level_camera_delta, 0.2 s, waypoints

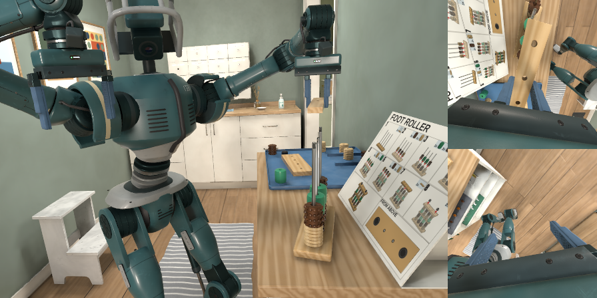R -275 63 563, 0 100 0, -67 0 -74, 110. L 241 94 796, 0 100 0, -94 0 33, 33. Base. Camera 408, -2 25 97, 100 7 0

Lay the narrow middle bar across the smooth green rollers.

R500499500 L485500450500502500467
